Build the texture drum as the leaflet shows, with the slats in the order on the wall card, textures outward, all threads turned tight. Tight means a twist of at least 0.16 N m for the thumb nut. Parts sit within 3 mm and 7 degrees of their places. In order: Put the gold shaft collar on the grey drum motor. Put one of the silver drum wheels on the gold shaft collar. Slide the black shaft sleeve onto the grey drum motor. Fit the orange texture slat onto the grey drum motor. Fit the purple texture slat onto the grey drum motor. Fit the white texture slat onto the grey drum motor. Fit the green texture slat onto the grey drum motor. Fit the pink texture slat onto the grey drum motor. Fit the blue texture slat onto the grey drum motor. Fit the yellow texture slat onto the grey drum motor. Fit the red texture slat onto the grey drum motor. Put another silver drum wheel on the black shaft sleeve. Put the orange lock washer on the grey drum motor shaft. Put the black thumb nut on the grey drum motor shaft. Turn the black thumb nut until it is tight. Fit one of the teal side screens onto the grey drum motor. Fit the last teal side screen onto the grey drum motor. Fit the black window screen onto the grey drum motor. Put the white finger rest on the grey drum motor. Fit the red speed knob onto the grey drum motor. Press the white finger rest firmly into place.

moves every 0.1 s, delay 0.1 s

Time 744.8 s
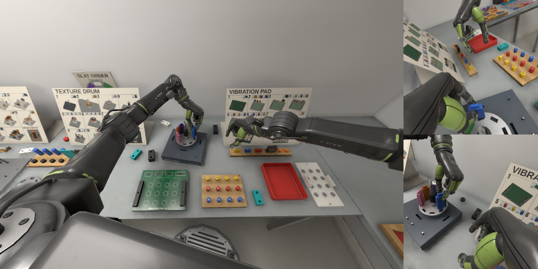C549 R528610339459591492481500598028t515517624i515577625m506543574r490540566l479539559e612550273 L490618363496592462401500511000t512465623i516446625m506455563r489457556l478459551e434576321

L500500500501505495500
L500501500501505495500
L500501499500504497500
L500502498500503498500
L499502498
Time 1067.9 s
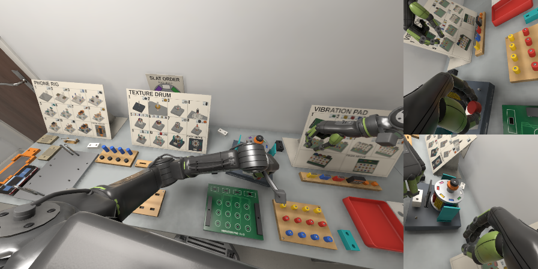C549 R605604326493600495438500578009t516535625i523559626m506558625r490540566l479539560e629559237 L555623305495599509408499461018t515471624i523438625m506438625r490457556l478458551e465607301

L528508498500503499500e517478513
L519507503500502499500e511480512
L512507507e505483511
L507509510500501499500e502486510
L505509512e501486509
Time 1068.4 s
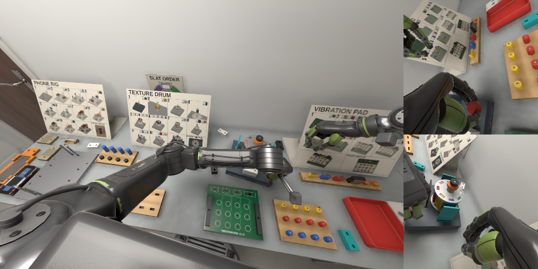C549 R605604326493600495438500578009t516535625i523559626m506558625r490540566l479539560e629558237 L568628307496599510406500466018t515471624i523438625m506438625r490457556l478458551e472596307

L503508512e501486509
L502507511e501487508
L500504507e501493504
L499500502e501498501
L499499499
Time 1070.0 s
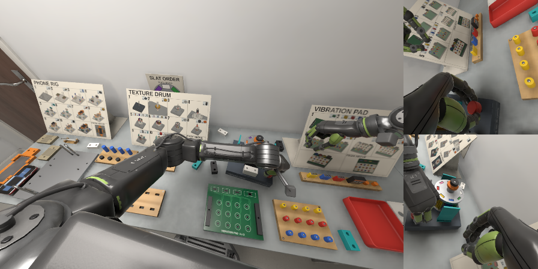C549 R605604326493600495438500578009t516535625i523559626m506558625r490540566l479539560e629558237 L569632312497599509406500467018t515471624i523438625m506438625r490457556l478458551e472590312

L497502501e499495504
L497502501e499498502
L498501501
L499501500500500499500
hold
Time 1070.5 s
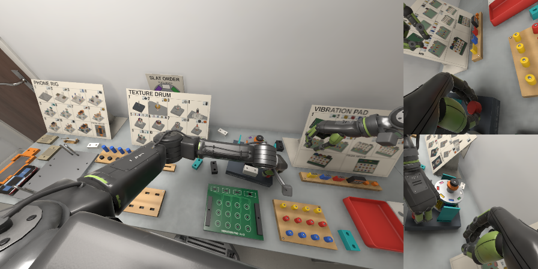C549 R605603326493600495438500578009t516535625i523559626m506558625r490540566l479539560e629558237 L569634313497600509406501467018t515471624i523438625m506438625r490457556l478458551e471588313

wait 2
L499499499
L499500499
L499501499
hold
L499500499
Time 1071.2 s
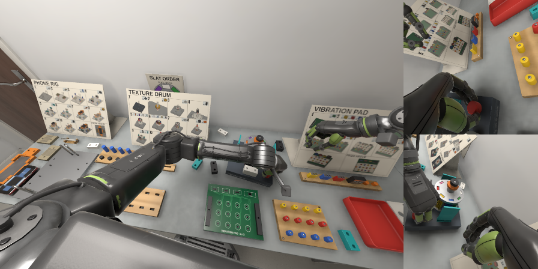C549 R605604326493600495438500578009t516535625i523559626m506558625r490540566l479539560e629558237 L569635313498600509406501467018t515471624i523438625m506438625r490457556l478458551e470588313

L499501499
L499501499
L499501499
hold
L499500499
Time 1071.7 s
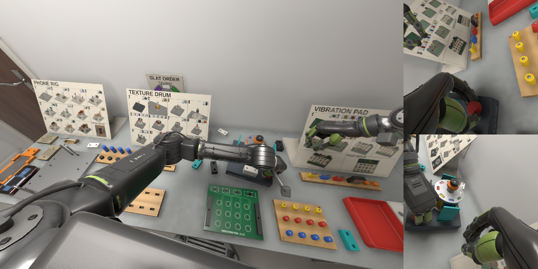C549 R605603326493600495438500578009t516535625i523559626m506558625r490540566l479539560e629558237 L569636313498600509406501467018t515471624i523438625m506438625r490457556l478458551e471589313

hold
hold
hold
L499499500
L499500500
L499501499
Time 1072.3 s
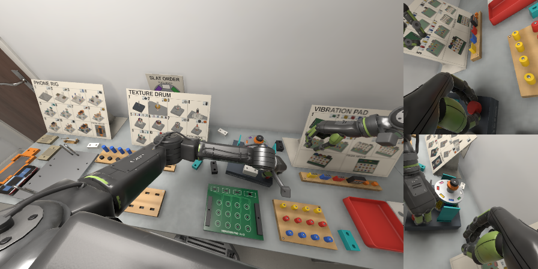C549 R605603326493600495438500578009t516535625i523559626m506558625r490540566l479539560e629558237 L569636313498600509406501467018t515471624i523438625m506438625r490457556l478458551e471589312

L499501499
L499501499
L499501499
L499502499
L499502500
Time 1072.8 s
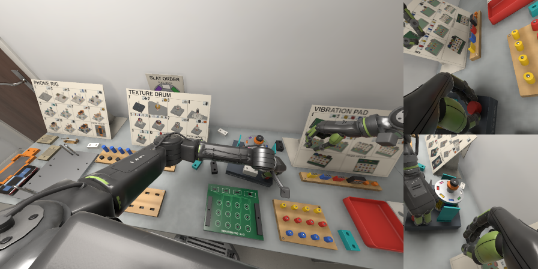C549 R605604326493600495438500578009t516535625i523559626m506558625r490540566l479539560e629558237 L569637312498600509406501467018t515471624i523438625m506438625r490457556l478458551e471590312

L498502500
L498502500
L499503500
hold
L498503500
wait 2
L498504500
L498505500
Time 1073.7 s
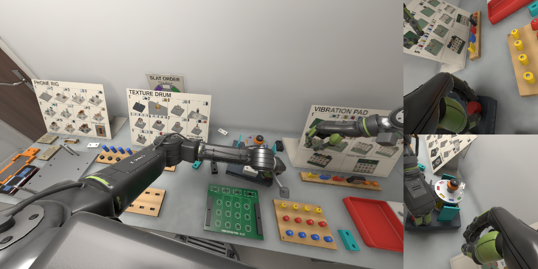C549 R605603326493600495438500578009t516535625i523559626m506558625r490540566l479539560e630558237 L569638313499600509406502467018t514471624i523439625m506438625r490457556l478458551e471590312

L498506500
L498507500
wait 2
L498505500
L498504500
L497502500
L497501500
L497500500
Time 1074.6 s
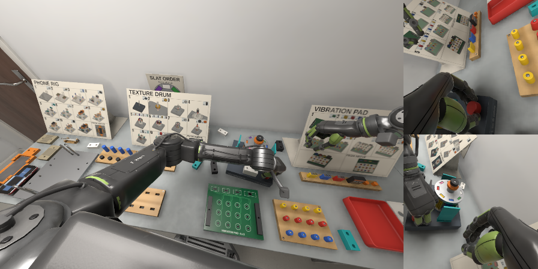C549 R605604326493600495438500578009t516535625i523559626m506558625r490540566l479539560e630558237 L569638313499600509406502467018t514471624i523439625m506438625r490457556l478458551e471590312

L497498500
L498497500
L499497499
L499497499
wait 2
L499496500
L499495500
hold
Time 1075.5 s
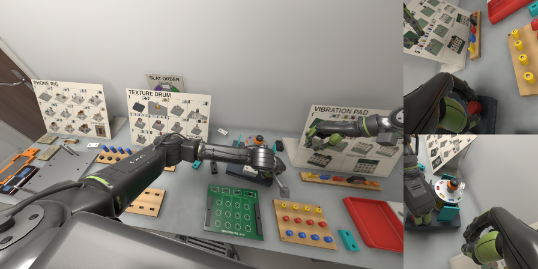C549 R605603326493600495438500578009t516535625i523559626m506558625r490540566l479539560e629558237 L569637312498600509406501467018t515471624i523438625m506438625r490457556l478458551e470590312

L498495500
hold
hold
hold
hold
L499498499
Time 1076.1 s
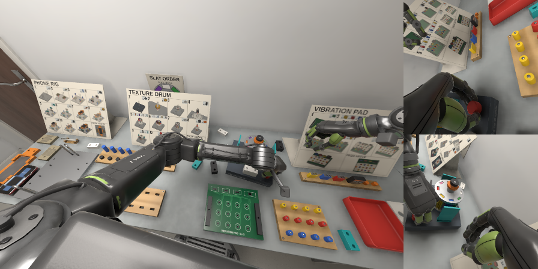C549 R605603326493600495438500578009t516535625i523559626m506558625r490540566l479539560e629558237 L569636313498600509406502467018t515471624i524438625m506438625r490457556l478458551e470590312

L499496499
L499495499
L499495499
L499495499e503492503
L499495499e503490504
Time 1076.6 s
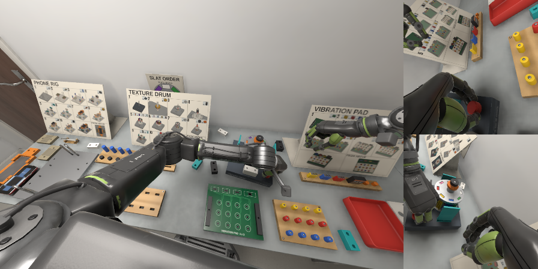C549 R605604326493600495438500578009t516535625i523559626m506558625r490540566l479539560e629558237 L569635313498600509406501467018t515471624i523438625m506438625r490457556l478458551e471589313

Le503494502
hold
L499499499
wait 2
L499500499
L498501499
L498501499
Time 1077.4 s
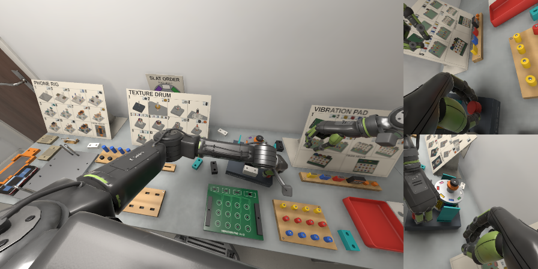C549 R605604326493600495438500578009t516535625i523559626m506558625r490540566l479539560e629558237 L569634313498600509406501467018t515471624i523438625m506438625r490457556l478458551e471587314

L498501499
L499501499
L499501499
L499501499
hold
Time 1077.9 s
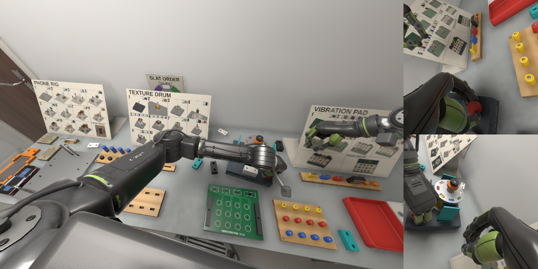C549 R605604326493600495438500578009t516535625i523559626m506558625r490540566l479539560e629558237 L569635312498600509406501467018t515471624i523438625m506438625r490457556l478458551e471587313

L498501499
L498501499
L499501500
hold
hold
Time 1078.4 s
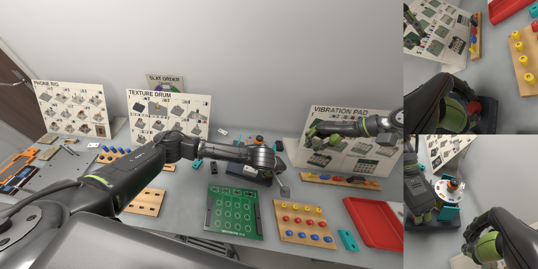C549 R605604326493600495438500578009t516535625i523559626m506558625r490540566l479539560e629558237 L569637313498600509406501467018t515471624i523438625m506438625r490457556l478458551e470588313

hold
L498500499
L498501499t501484495
L499501499
L499502499
L499502499
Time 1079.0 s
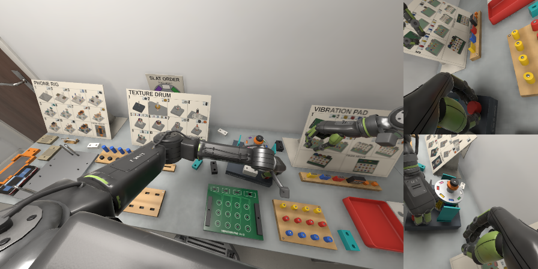C549 R605604326493600495438500578009t516535625i523559626m506558625r490540566l479539560e629558237 L569637312498600509406501467018t515471624i523438625m506438625r490457556l478458551e470588313

L498502500
L498503500
L499503500
L498504500
L498505500
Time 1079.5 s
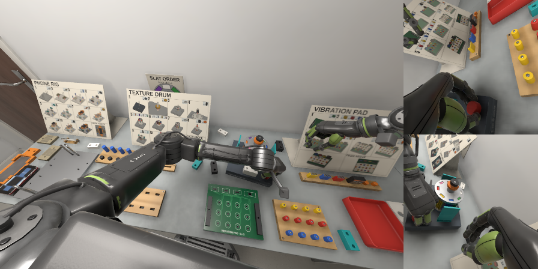C549 R605604326493600495438500578009t516535625i523559626m506558625r490540566l479539560e630558237 L569638313499600510406502467018t514471624i523438625m506438625r490457556l478458551e471589313

L498506500
L498507500
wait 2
L498506500
L497505500
L497503500i499507498m500505499
L497502500
L497502500
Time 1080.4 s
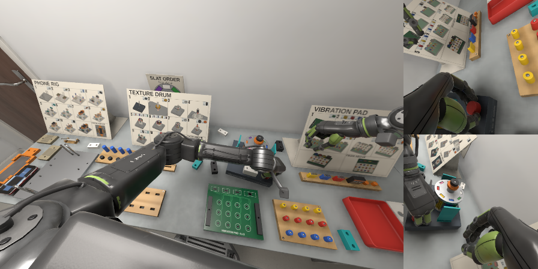C549 R605604326493600495438500578009t516535625i523559626m506558625r490540566l479539560e630559237 L569638313499600510406502467018t514471624i523439625m506438625r490457556l478458551e471589313

L497501500
L498500500
L498499500
hold
L498499500
L498498500
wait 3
L498500499t501488497i499507498m500505498
Lt500496499i500502499m500502499
Lt500501500i500499500m500499500
Lt500503500i500497500m500497500
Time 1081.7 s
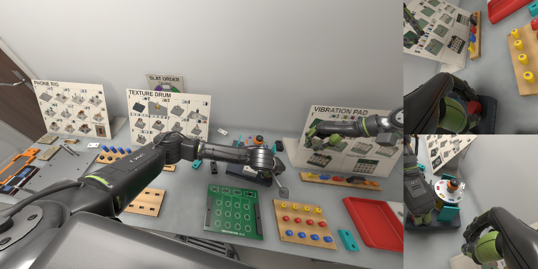C549 R605604326493600495438500578009t516535625i523559626m506558625r490540566l479539560e629558237 L569638313498600509406502467019t515471624i524437625m506437625r490457556l478458551e470589313

Lt500505500i499495500m500495500
Lt500507500i499492500m500492500r500502504l501502502
Lt500504500r500501504l500501503
Li500497500m501497500r500502507l501502505
Ll500501503
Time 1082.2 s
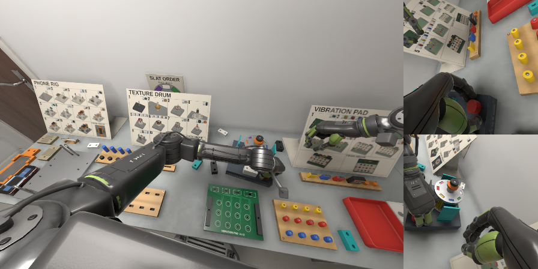C549 R605604326493600495438500578009t516535625i523559626m506558625r490540566l479539560e629558237 L568638313498600509406501467035t515478624i523428626m506428626r490458559l478459553e470589313

Lr500500503
Lr500500502l500500502
Lr500500502
hold
Lr500500502l500501502
hold
L499498500
L499495500
L499492499
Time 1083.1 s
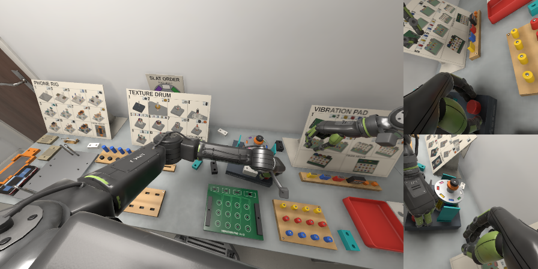C549 R605604326493600495438500578009t516535625i523559626m506558625r490540566l479539560e629558237 L569638313498600509406501467035t515478624i524428626m507428626r490460566l478461559e470589313

L499491499
L499490500
L499490499501500500500
L498491498502501501500
L496492497504503502500
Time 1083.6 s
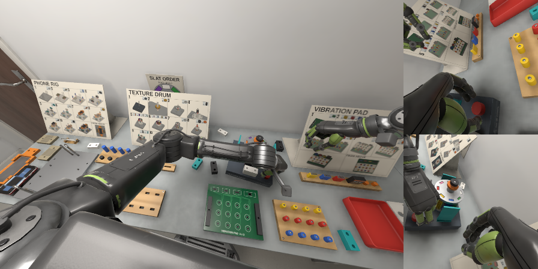C549 R605604326493600495438500578009t516535625i523559626m506558625r490540566l479539560e629558237 L569634313498599510406502467035t515478624i524428626m507428626r490459566l478461559e470587314

L495492496505505502500
L494492495506505502500
L495491495507505502500t500506500i500494500m500494500
L495491495507505502500t500517500i500483500m500483500e503490504
L495492495506505502500
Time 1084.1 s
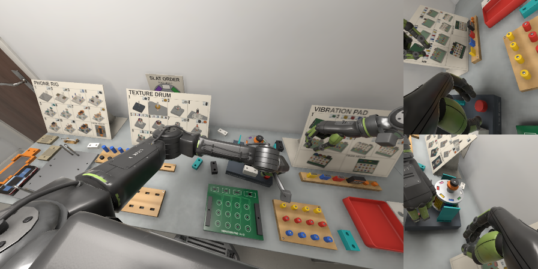C549 R605604326493600495438500578009t516535625i523559626m506558625r490540566l479539560e629558237 L567630311496598520403501474037t515479624i524427626m507427626r490459566l478461559e471584315

L494492496506505502500
L494492496507505502500
L494493496507506501500
L493495497506507501500
L492497500505507501500
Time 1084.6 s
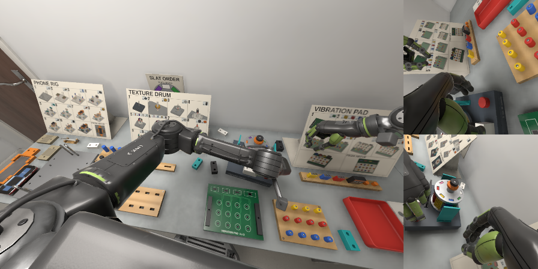C549 R605603326493600495438500578009t516535625i523559626m506558625r490540566l479539560e629558237 L564626310495594533401500484068t515495624i524411626m507411626r490459566l478461559e470579317

L491498502505508501500
L491499502505508500500
L491499501505508500500
L490499502506508500500
L490500502506508500500
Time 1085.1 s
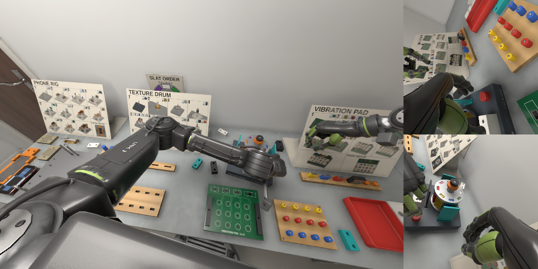C549 R605603326493600495438500578009t516535625i523559626m506558625r490540566l479539560e629558237 L560625311500591542400500499069t515495624i524411626m507411626r490459566l478461559e465577320

L490500502505508500500
L490499502505508499500
L490499503505508499500
L490500502505509499500
L490500502505509499500
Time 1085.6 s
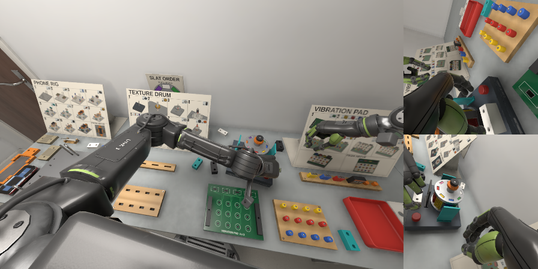C549 R605603326493600495438500578009t516535625i523559626m506558625r490540566l479539560e630558237 L556625313507586551401500515069t515495624i524411626m507411626r490459566l478461559e458576322

L490500502505508499500e487494503
L490500503505507499500e487494503
L491500502505507498500e488496502
L493504503503505499500e491500501
L496506504502503499500
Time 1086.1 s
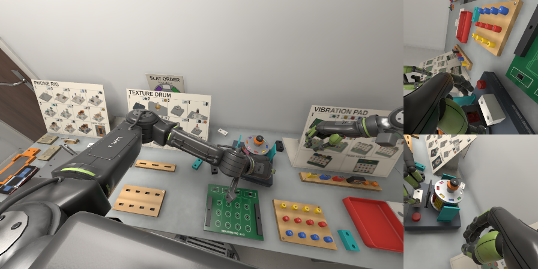C549 R605604326493600495438500578009t516535625i523559626m506558625r490540566l479539560e630558237 L551626314518580557404500530069t515495624i524411626m507411626r490459566l478461559e451574323

L499509503
L501509503500501500500
L501505502
L499501500
hold
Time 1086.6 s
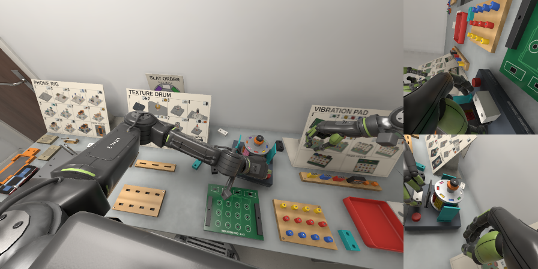C549 R605604326493600495438500578009t516535625i523559626m506558625r490540566l479539560e630558237 L551630316520579558406500533069t515495624i524411626m507411626r490459566l478461559e449576323

hold
L499503499
L499506500
L499507499
L499507499
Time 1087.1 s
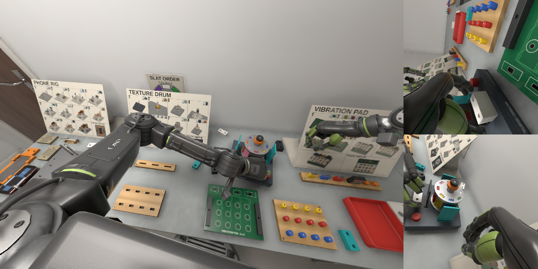C549 R605604326493600495438500578009t516535625i523559626m506558625r490540566l479539560e630558237 L551632317520579558406500533069t515495624i524411626m507411626r490459566l478461559e449577322

L499507499
L499507499
L499505499
hold
hold
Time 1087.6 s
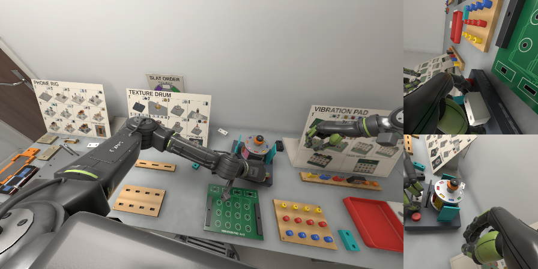C549 R605604326493600495438500578009t516535625i523559626m506558625r490540566l479539560e630558237 L551635316520579558405500533069t515495624i524411626m507411626r490459566l478461559e449580321

hold
Lt500493501i500504500m500505500
hold
Lt500494500i500504500m500505500
Li500504500m500505500
Lt500498500i500505500m500505500
Lt500502500i500505500m500505500
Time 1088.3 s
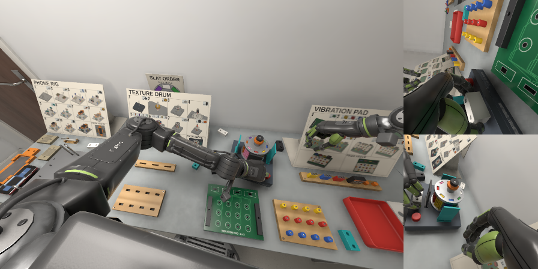C549 R605604326493600495438500578009t516535625i523559626m506558625r490540566l479539560e630558237 L551635316520579558406500533056t515488625i524416626m507417626r490459566l478461559e449580321

Li500505500m500501500
Li500505500
Lt500496500i500501500m500503499r500500499
Lt501489499i500504499m500506498r500500497l501499498
Lt501482498i499507499m499509498
Lt501482498i499508499r500500497l501499497
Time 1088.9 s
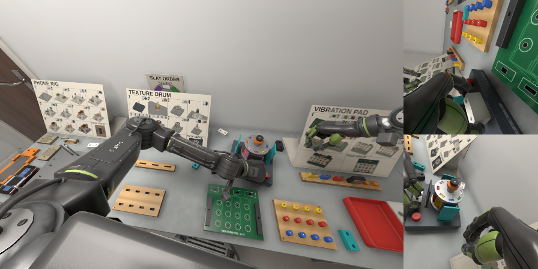C549 R605604326493600495438500578009t516535625i523559626m506558625r490540566l479539560e630558237 L551635316520579558406500533053t515489625i524421626m507421625r490459565l479461559e449580321

Lt501482498i499510499m500510498r500500497
L498498499m500510498l500500498
L498497499r500500497l500500498
L499495499l500500498
L499494499r500500497l500499498
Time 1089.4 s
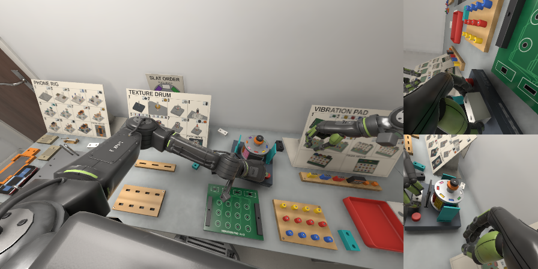C549 R605604326493600495438500578009t516535625i523559626m506558625r490540566l479539560e629558237 L551635316520579558406500533051t515487624i523421625m506421625r490459561l479460555e449580321

L498495499
L498496499r499499497l500499498
L499495499
L499495499
L499495499
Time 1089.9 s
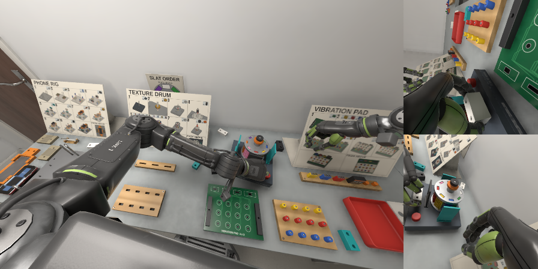C549 R605604326493600495438500578009t516535625i523559626m506558625r490540566l479539560e630558237 L551633316520579558406500533051t515488625i523422625m506422625r490459557l479459552e449578322

L499495500t500482497r500498499l500499499
hold
hold
hold
hold
